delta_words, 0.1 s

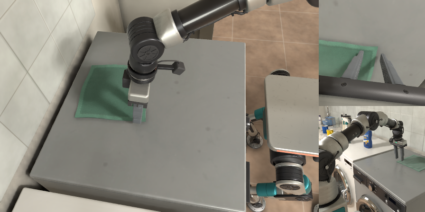R -96 631 421, -17 98 2, -9 0 -100, 47. Camera 1516, -5 82 57, 100 6 0

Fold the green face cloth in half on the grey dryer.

R right 1 down 18
